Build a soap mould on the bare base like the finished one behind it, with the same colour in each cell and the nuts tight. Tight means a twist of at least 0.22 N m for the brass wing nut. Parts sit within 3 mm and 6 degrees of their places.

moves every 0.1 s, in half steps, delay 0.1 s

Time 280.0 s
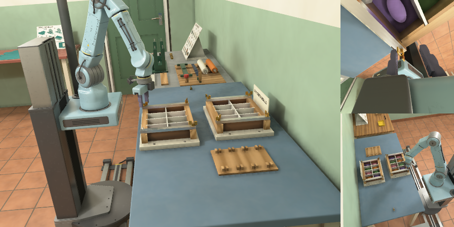C522 R465627591499600500458500409044e427508613

R474500472
R464500493
R462500512
R473500528
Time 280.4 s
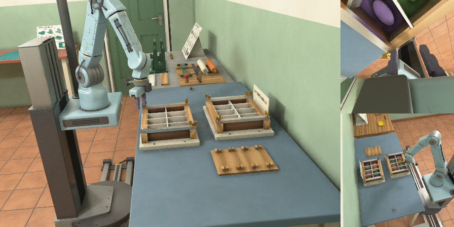C522 R460627587500600500458500409044e424507612

R489500535
R511500533
R525500524
R536500507
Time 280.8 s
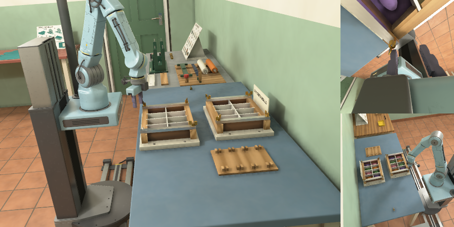C522 R458627593499600500457499410044e423506615

R539502490
R533500473
R513500465
R489500467
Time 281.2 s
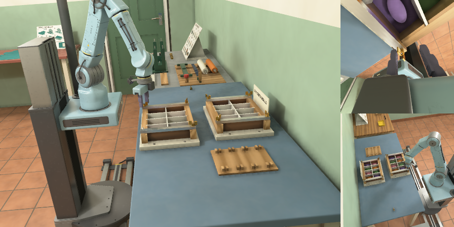C522 R465627592499600500458500409044e427508614

R475500474
R464500493
R462500512
R471502528
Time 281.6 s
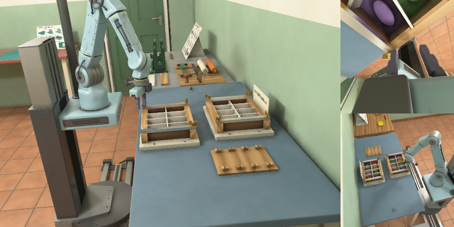C522 R461627587499600500458500409044e424507612

R487502535
R505502538
R515502534
R520500520
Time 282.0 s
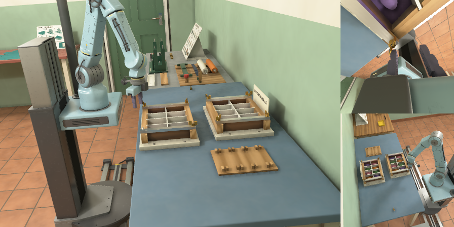C522 R457627593499600500457500409044e423506615

R522500506
R521500494
R522500487
R521500484
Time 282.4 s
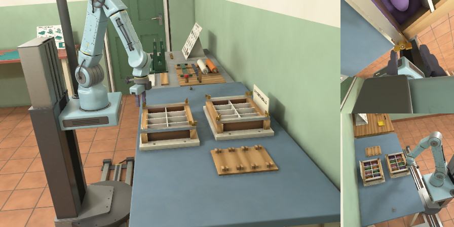C522 R461627596498600500457500410044e426507616

R517500482
R515500483
hold
hold
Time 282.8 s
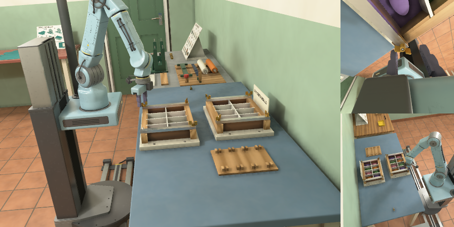C522 R462627595498600501458500409044e426507615

R509500492
R504496497
R503482504
R502466510
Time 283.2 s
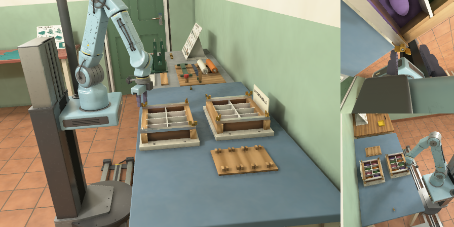C522 R462627595498600501458500409044e426507616

R514470528500496498500
R529482551500492498500
R543494575500488500500
R548498588500486500500
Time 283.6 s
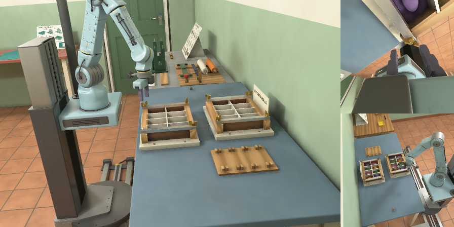C522 R465622601499600500461500408044e422504621

R551500592500486500500
R553500591500486500500
R555500593500486500500
R553500591500486500500
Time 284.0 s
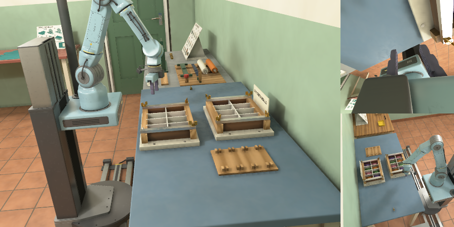C522 R477621622499600500471499404044e428506628

R556500595502486500500
R553500591502486500500
R552502590500486500500
R553502591500486500500
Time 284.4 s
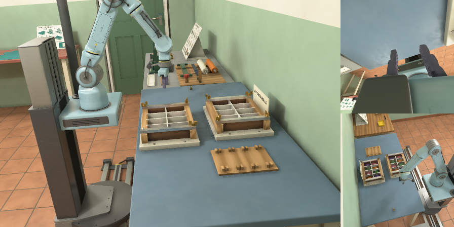C522 R490621645499600500483500402044e439510637

R553500593500486500500e543524530
R551498594500486500500
R553500593502484500500
R553502591502486500500
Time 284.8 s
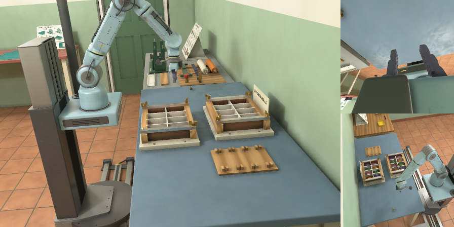C522 R501621663499600499492499400044e446514643

R552502590500486498500
R548506590500486498500
R548520590500486500500
R547534582500488500500
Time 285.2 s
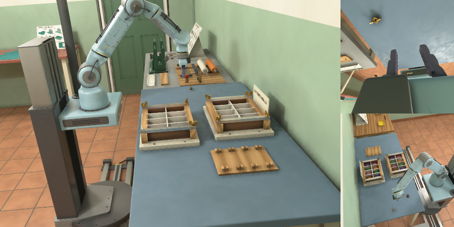C522 R512622683499600499503499400044e455522653

R538550566502490500500
R525562546502492500500
R515560524
R506550509
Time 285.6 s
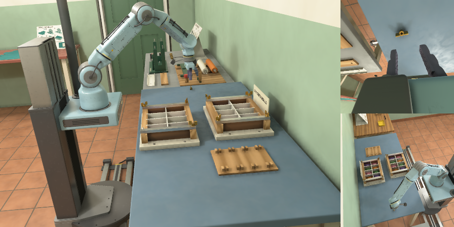C522 R520632698498600499511500401044e465534662

R500530500
R500516498
R500506500
hold
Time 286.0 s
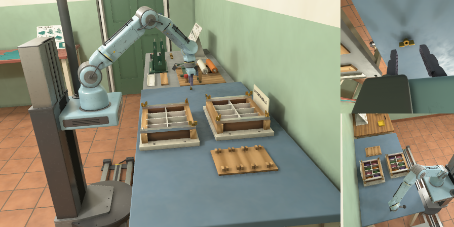C522 R521640699499600500512500401044e468539664

hold
R498510500
R498520500500500498500
R500526498
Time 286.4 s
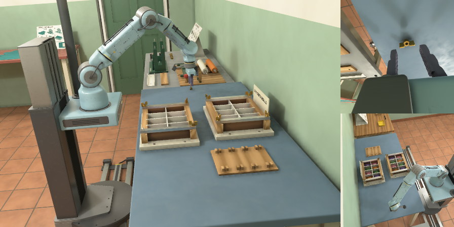C522 R521641699499600500512500401044e469539664

R501526494
R503520493
R501510496
hold
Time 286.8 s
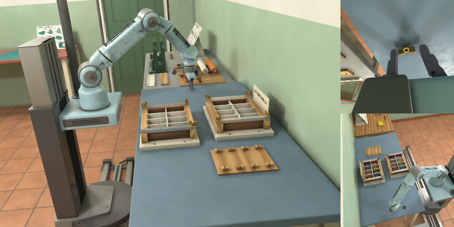C522 R521646698500600500512500401044e470541664

hold
R500500500500500500460
R500500500500500500460
R500500500500500500460
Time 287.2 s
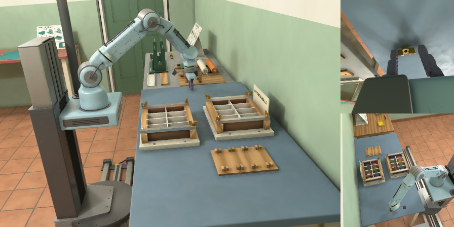C522 R521647698500600500512500401036e470541664

hold
hold
hold
R500498500
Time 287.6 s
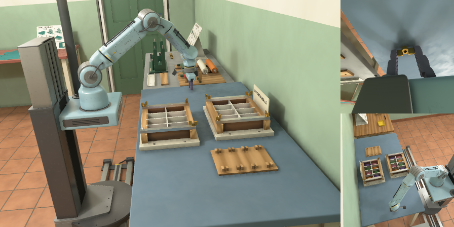C522 R521647698500600500512500401033e470542664

R500486500
R500474500
R500470500
R500474500
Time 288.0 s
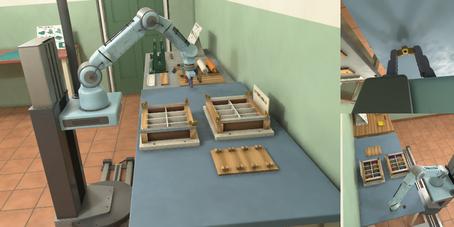C522 R521642698500600500512500401033e469539664

R500484500
hold
hold
hold
R496480489
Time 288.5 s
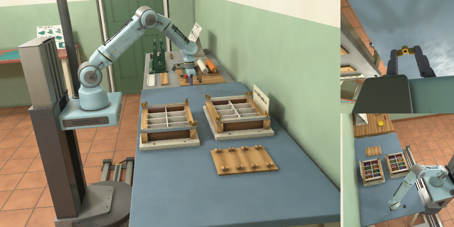C522 R521640698500600500512500401033e468538663

R491458473
R484440450
R478436431
R471446416
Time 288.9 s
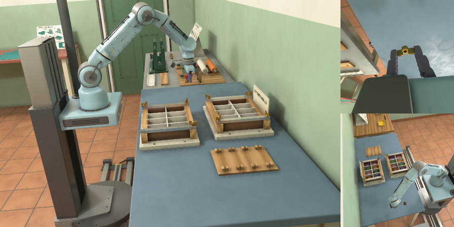C522 R519632692500600500512500401033e464531658

R467462405
R466482401e465462438
R466494401
R466500399
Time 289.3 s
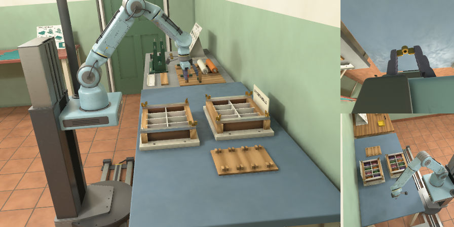C522 R512623672500600500512500401033e455521646

R466500401
R463500397
R463498397
R465498397
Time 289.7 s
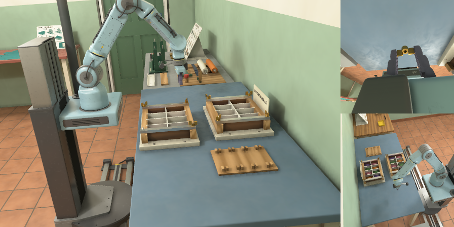C522 R503623647500600500512500401033e446514632

R467500396
R468498400
R468498400
R465498397
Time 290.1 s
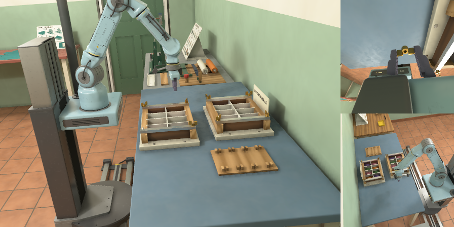C522 R497623627500600500512500401033e441512624

R465500397
R465502397
R465502397
R468500398
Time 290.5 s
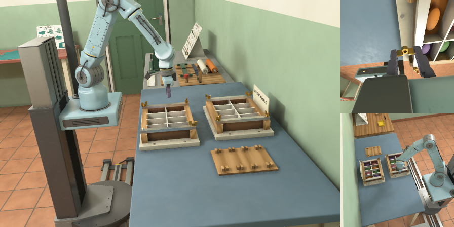C522 R489623604500600500512500401033e435511614

R465498397
R465500397
R466500401
R466500399
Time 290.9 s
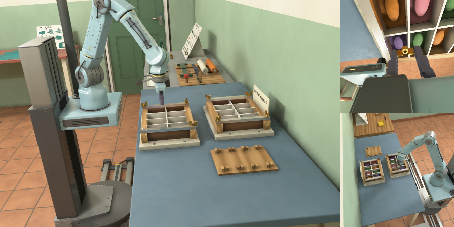C522 R481623581500600500512500401033e431512604

R465500397e479514445
R465502397e479518443
R466502399
R466502399
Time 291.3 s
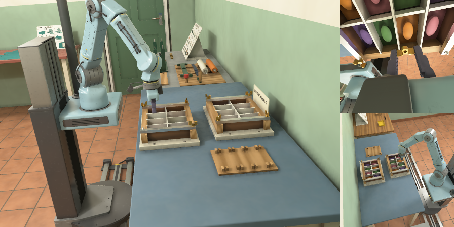C522 R474623559500600500512500401033e426515593

R469500404
R473500418
R480500439
R487500464
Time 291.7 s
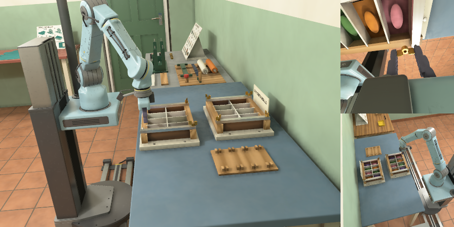C522 R466623538500600500512500401033e423520583

R493500483
R497502495
R500506498
hold
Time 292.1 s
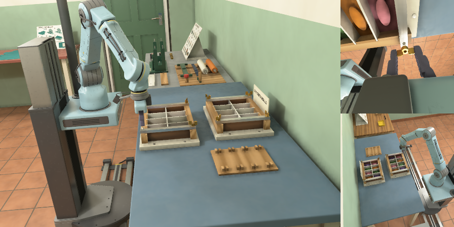C522 R464624533500600500512500401033e422522580

R500502502
hold
hold
hold
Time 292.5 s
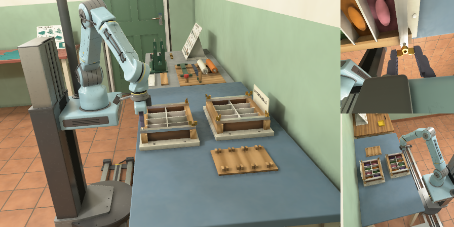C522 R464624533500600500512500401033e422522580

R500504500
R500510500500498500500
R498514500
R498514500
R500512500
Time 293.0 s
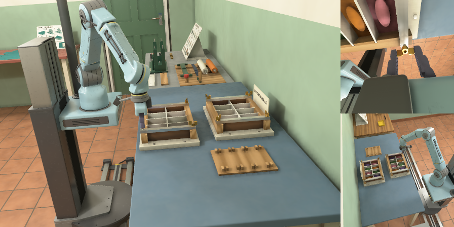C522 R464626533500600500513500401033e422523579

R500510500
hold
hold
R500502502
R499502504502500502515
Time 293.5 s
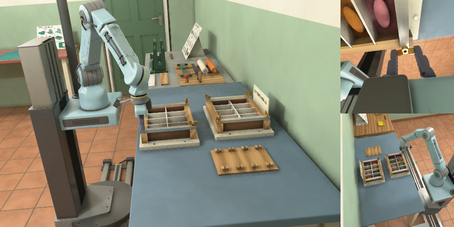C522 R464628533500600499512499401033e423523578

R499502504502500502511
R501502504500500500500
hold
R498498500
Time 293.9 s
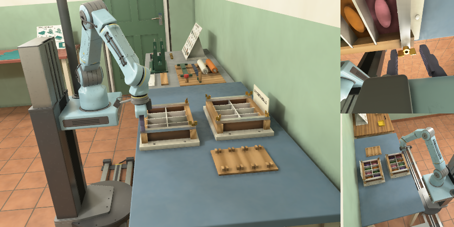C522 R464628533499600500512500401044e423523579

R492496500
R486494501
R485494495
R489494488
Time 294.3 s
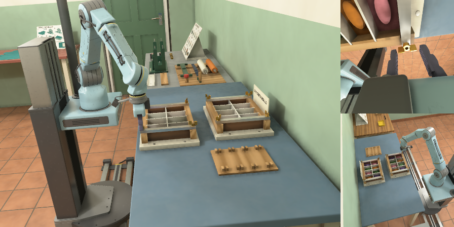C522 R462627533499600500512500401044e422522579

R499496486
R510500490
R524502497
R535500499
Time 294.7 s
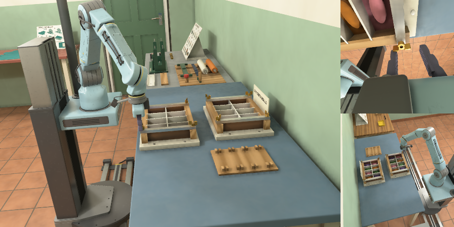C522 R463626531499600500512500401044e422523578

R539500490
R530500478
R508500468
R489498465
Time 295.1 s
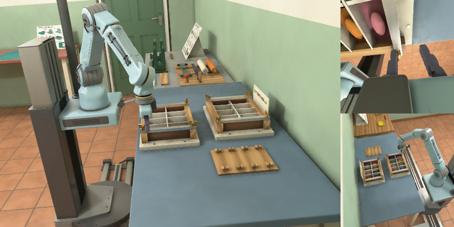C522 R469626528499600500513500401044e425526576

R473500475
R461500489
R461500508
R468502523
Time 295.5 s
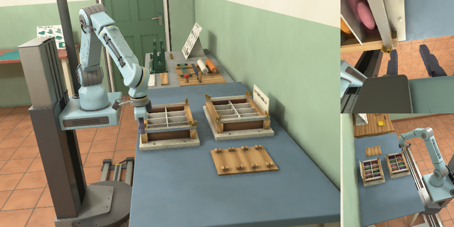C522 R464626524500600500512500401044e423527574

R492500532
R511500535
R528500527
R539500513
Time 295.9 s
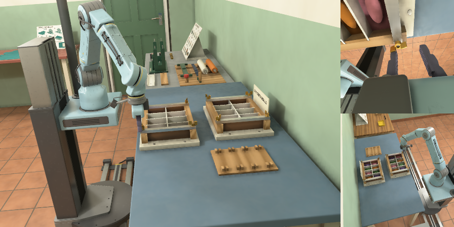C522 R463627530499600500512500401044e422523578

R540500494
R528500478
R506502468
R491500465
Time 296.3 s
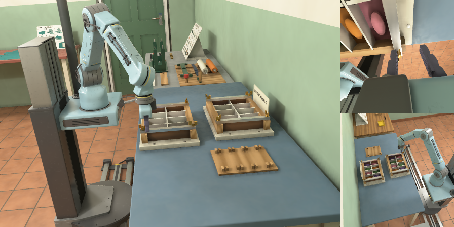C522 R469627528499600500512500401044e426526577

R472502473
R461500487
R461500508
R470500524
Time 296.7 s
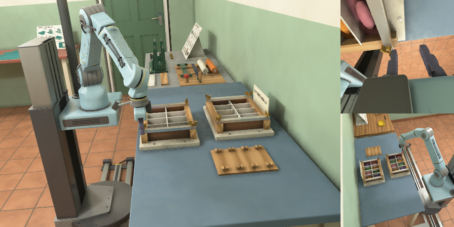C522 R463627524500600500512500401044e423527574

R492500534
R511500536
R530500527
R539500511
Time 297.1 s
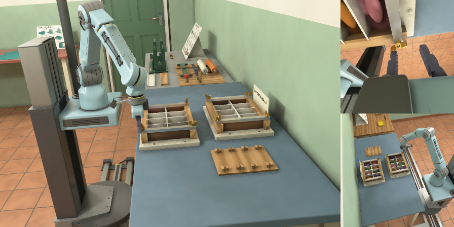C522 R462627530499600500512500401044e422523578

R539500492
R530500478
R508500468
R489500465
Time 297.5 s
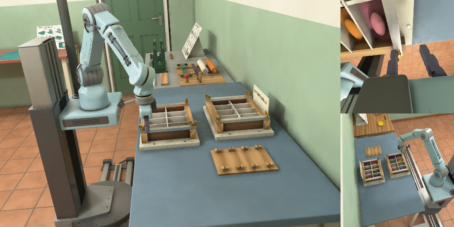C522 R469627528499600500512500401044e426526577

R471502475
R461500489
R460500506
R468502523
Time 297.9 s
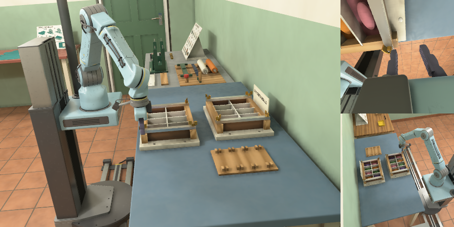C522 R462627524500600500512500401044e422526575

R492500534
R511500535
R529500525
R539500511
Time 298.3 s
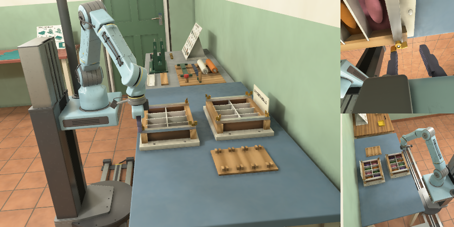C522 R463627530499600500512500401044e422523578

R540500494
R530500478
R506500466e498518478
R489500465
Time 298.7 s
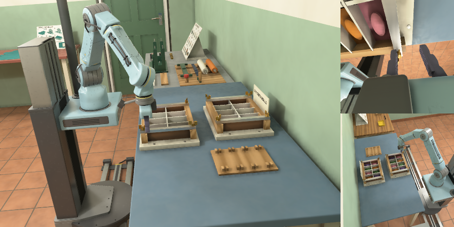C522 R469627528499600500512500401044e426526577

R472500473
R463500489
R460500506
R468502523
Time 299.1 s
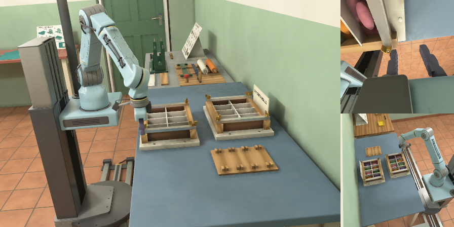C522 R463627524500600500512500401044e423527574

R482500534
R493500538
R506500529
R517500515
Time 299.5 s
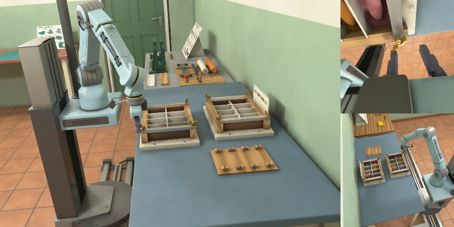C522 R460627531500600500512500401044e420523577

R522500506
R525500501
R526500497
R523500493
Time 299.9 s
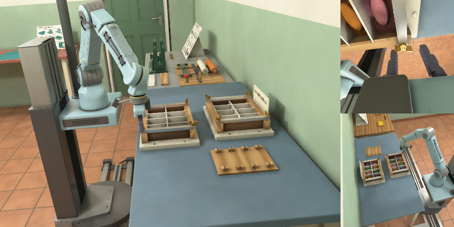C522 R463627532499600500512500401044e422523578

R521500494
hold
hold
R510502498
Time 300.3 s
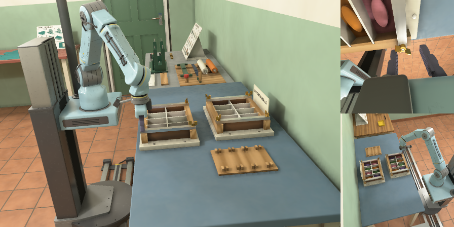C522 R464627532498600501512501401044e423524578

R502498500
R498478500
R500452500500500498528
R507430496
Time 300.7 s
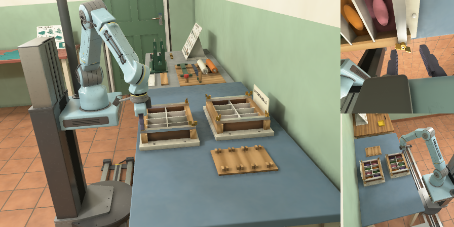C522 R464624532499600500513500401044e422523579

R515422493
R513418495
R504422499
R500442502
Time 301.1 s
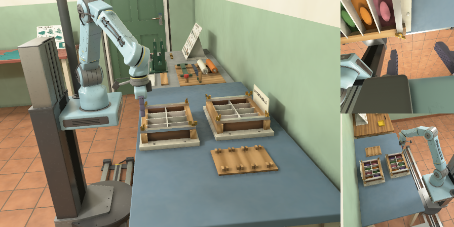C522 R466607531500600500512500401072e420518585

R500466500
R500486500
hold
hold
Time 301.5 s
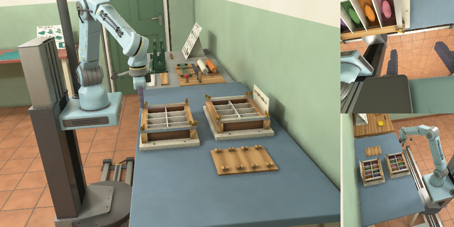C522 R466600531499600500512500401072e418515588

hold
hold
hold
hold
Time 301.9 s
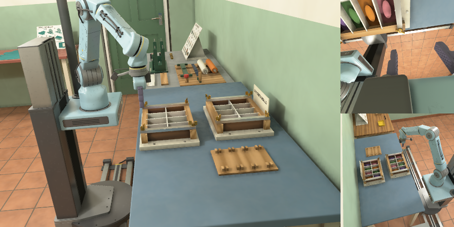C522 R466600531499600500512500401072e418515588

hold
hold
hold
hold
